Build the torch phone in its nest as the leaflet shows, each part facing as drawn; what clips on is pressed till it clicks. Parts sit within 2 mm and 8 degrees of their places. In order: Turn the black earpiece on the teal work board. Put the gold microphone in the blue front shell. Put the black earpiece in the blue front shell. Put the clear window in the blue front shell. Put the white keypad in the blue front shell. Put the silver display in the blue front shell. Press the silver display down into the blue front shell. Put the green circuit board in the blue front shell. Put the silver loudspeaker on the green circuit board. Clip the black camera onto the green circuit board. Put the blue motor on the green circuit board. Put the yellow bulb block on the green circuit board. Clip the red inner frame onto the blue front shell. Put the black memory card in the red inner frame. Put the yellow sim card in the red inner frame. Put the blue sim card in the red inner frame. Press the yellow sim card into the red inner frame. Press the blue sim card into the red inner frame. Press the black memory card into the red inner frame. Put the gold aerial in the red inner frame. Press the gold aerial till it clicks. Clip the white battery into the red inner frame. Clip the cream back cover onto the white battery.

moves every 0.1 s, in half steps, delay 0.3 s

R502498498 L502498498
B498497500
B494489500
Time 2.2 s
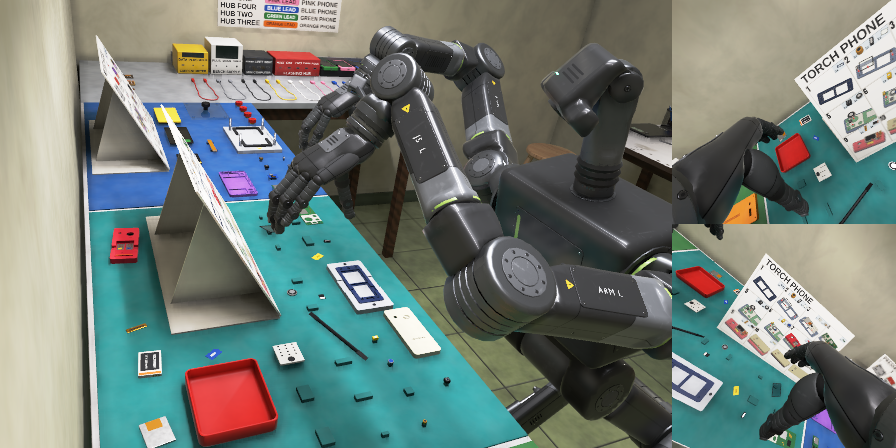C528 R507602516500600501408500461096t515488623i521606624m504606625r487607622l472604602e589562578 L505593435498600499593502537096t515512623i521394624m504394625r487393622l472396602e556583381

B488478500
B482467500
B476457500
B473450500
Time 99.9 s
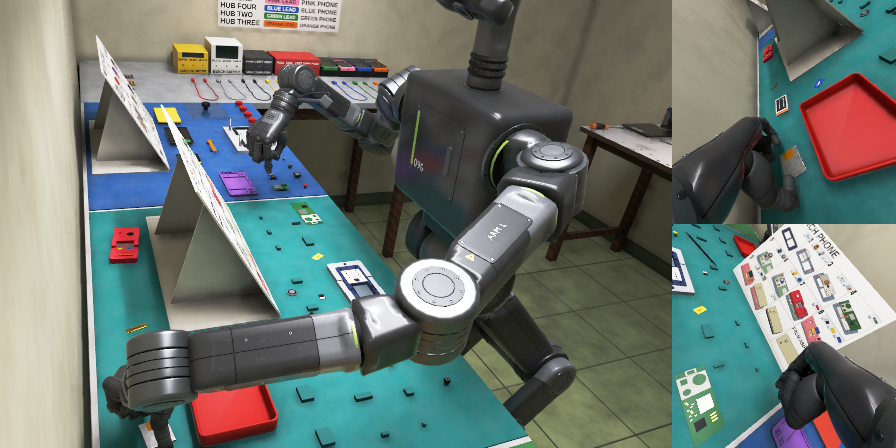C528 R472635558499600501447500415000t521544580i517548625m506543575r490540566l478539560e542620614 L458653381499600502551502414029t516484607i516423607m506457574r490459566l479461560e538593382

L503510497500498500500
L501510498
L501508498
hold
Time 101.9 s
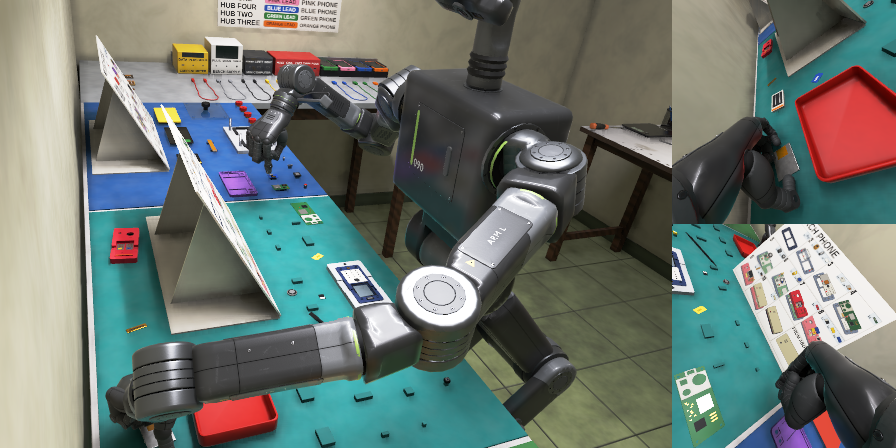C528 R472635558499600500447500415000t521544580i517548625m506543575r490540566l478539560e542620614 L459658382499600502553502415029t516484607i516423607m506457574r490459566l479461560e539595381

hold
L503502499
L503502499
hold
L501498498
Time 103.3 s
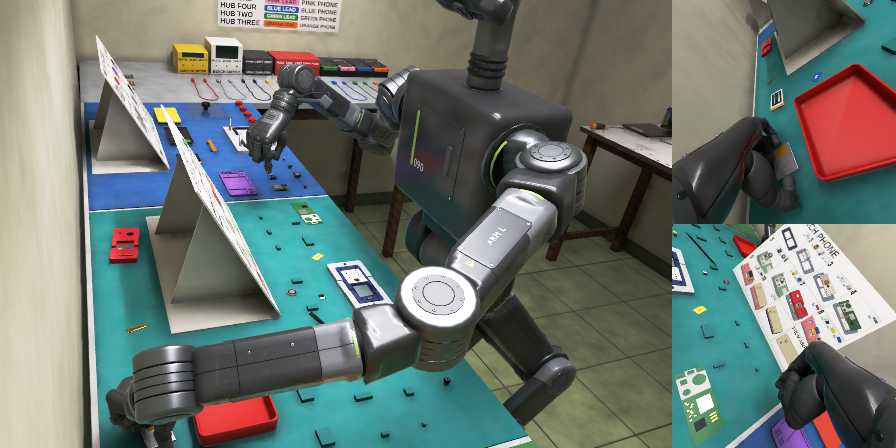C528 R472635558499600500447500415000t521544580i517548625m506543575r490540566l478539560e542620614 L459658381499600502553502415029t516484607i516423607m506457574r490459566l479461560e539596382

Lt500499500i500502500l500500499
Li500502499m500500498r500500498l500500498
Lm500500497r500500497l500500497
Lm500500497
Lm500500497r500500497l500499498
hold
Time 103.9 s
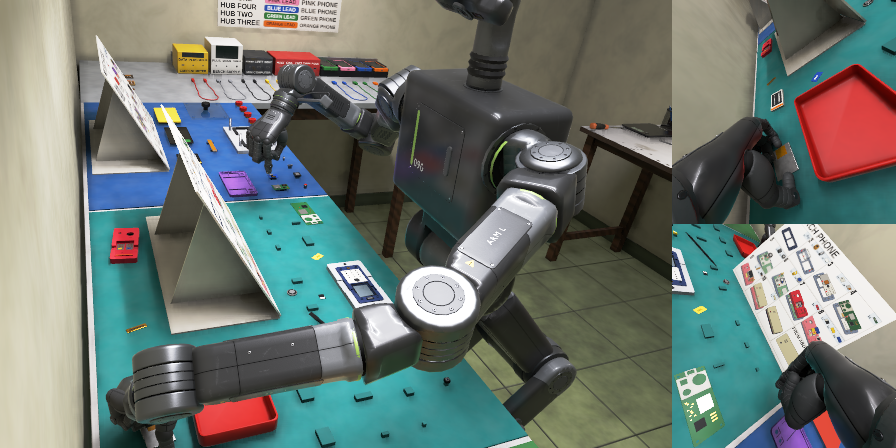C528 R472635558499600500447500415000t521544580i517548625m506543575r490540566l478539560e542620614 L459658382499600502553502415025t517481607i516426608m506457573r490459565l479461559e539596382

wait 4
L500496500
L500492500
L500486500
L503480499
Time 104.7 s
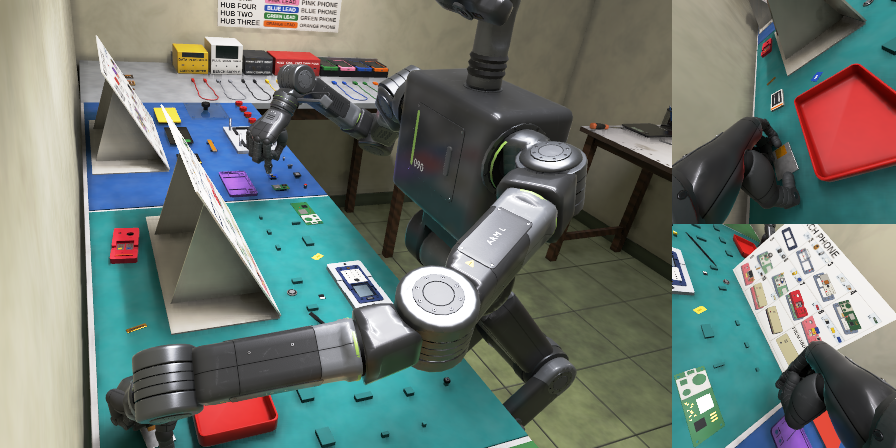C528 R472635558499600500447500415000t521544580i517548625m506543575r490540566l478539560e542620614 L459658381499600502553502415025t517481607i516426607m506457569r490459562l479460556e539596382

L503478499
L503478499t499499499m500500499r499499499l500499499
L504472500
L506464501
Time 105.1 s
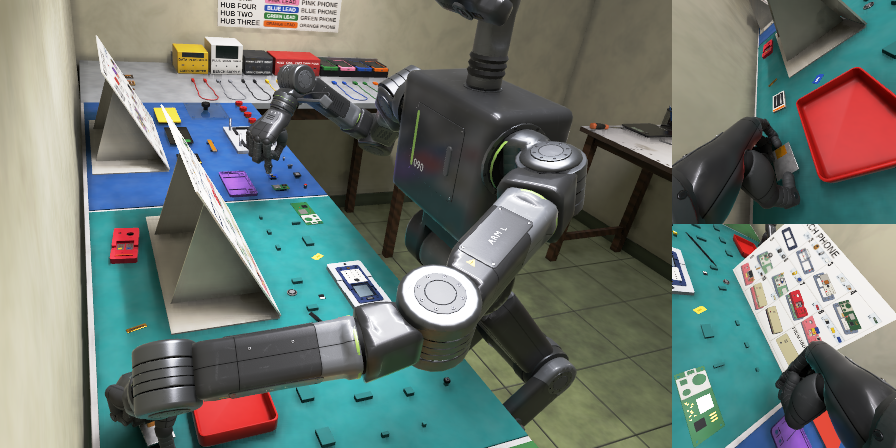C528 R472635558499600500447500415000t521544580i517548625m506543575r490540566l478539560e542620614 L459656382499600502553502415025t517481607i516426607m506457569r490459562l479460556e540595381

L513456506
L518456508
L515468504
L508486501
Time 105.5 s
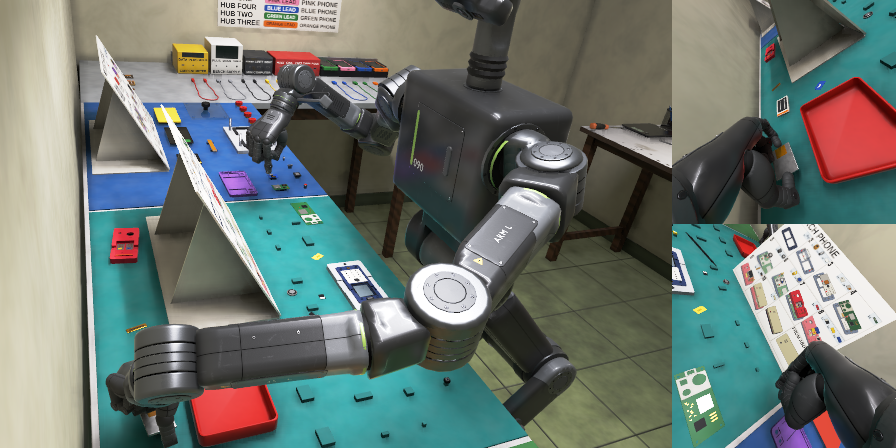C528 R472635558499600500447500415000t521544580i517548625m506543575r490540566l478539560e542620614 L459651382499600502553502415025t516481606i516426607m506457568r490459561l478459555e541593379

L502498501500500500500
hold
hold
B496500500
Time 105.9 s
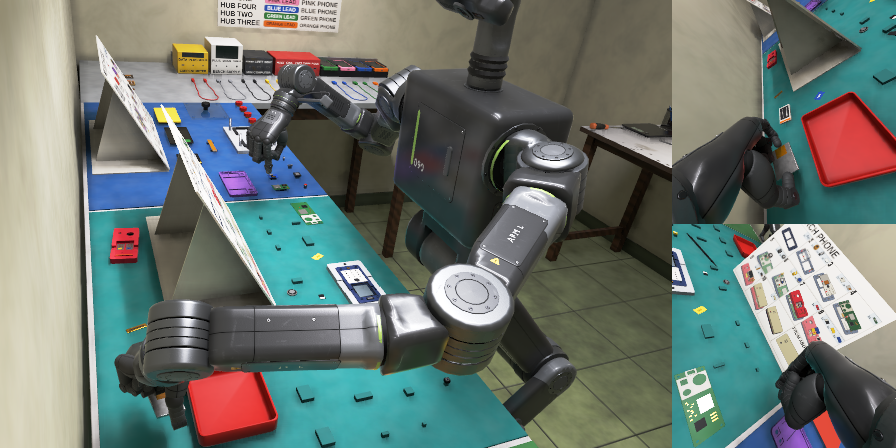C528 R472635558499600500447500415000t521544580i517548625m506543575r490540566l478539560e542620614 L462645383499600502553502415025t516481606i516426607m506457568r490458561l478459555e545591376

B486500500
B472500500
B459500500
B449500499
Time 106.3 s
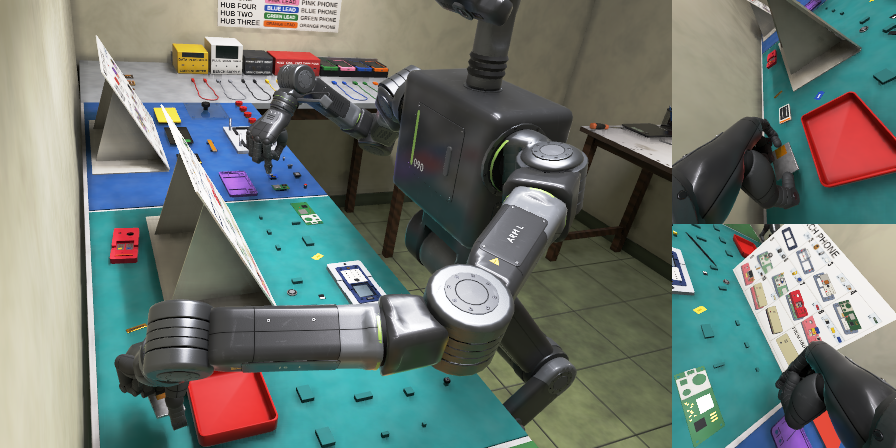C528 R472635558499600501447500415000t521544580i517548625m506543575r490540566l478539560e543620614 L462645383499600502553502415025t516481606i516426607m506457568r490458561l478459555e546591376

B444500499
B445500500
B451500500
B461500500
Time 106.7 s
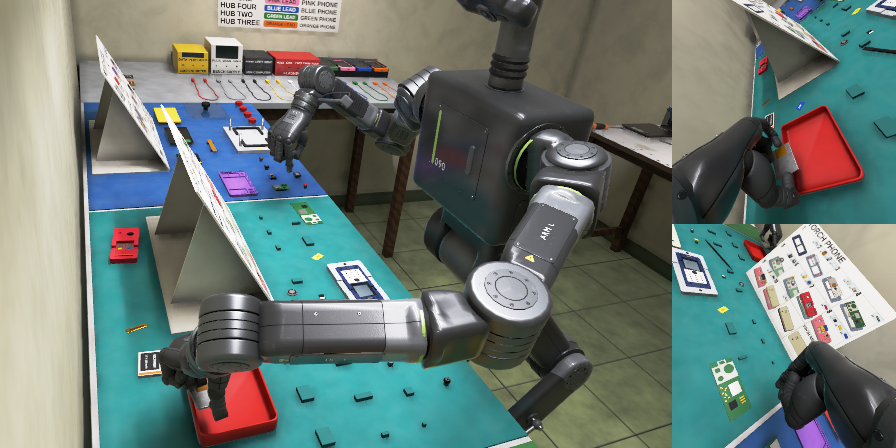C528 R487635564499600501447500415000t521544580i517548625m506543575r490540566l478539560e558620620 L477645389499600502553502415025t516481606i516426607m506457568r490458561l478459555e561590382

B473500500
B487500500
hold
hold
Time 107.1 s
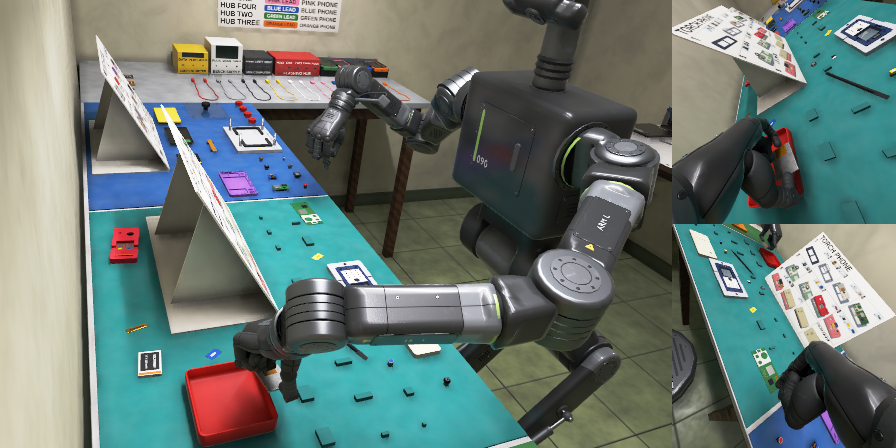C528 R507635573498600500447499415000t521544580i517548625m506543575r490540566l478539560e577620628 L497644398499600502553502415025t516481606i516426607m506457568r490458561l478459555e580591391

hold
hold
hold
hold
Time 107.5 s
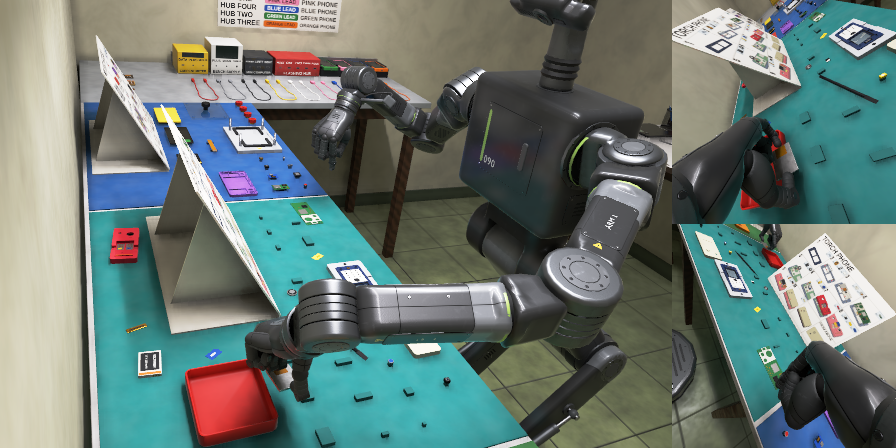C528 R510635574498600501447500415000t521544580i517548625m506543575r490540566l478539560e580620630 L499645399499600502553502415025t516481606i516426607m506457568r490458561l478459555e582591392

hold
hold
Rt500500501i500501501
Rt499500512i498513503
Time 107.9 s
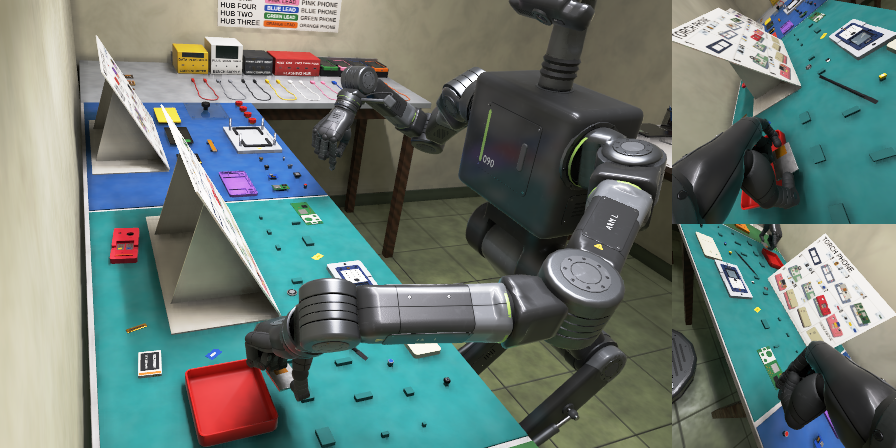C528 R510635574498600500447500415000t521544580i517548625m506543575r490540566l478539560e580620630 L499645399499600502553502415025t516481606i516426607m506457568r490458561l478459555e583591392

Rt497486535i497534504
Rt495459542i498547501l501500500
Rt495447530i500544497
Rt498460512i501529495
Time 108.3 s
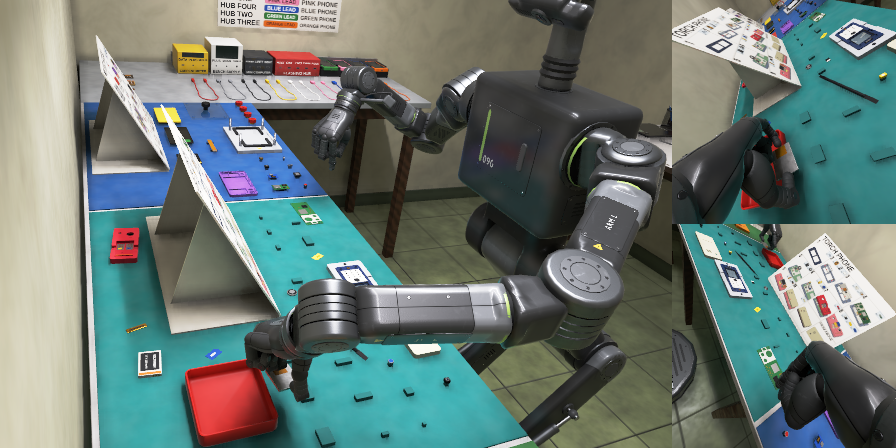C528 R510635574499600500447500415000t521544583i517550625m506543575r490540566l478539560e580620630 L499645399499600502553502415025t516481606i516426607m506457568r490458561l478459555e583591392

Rt499478499
Rt500492498
hold
hold
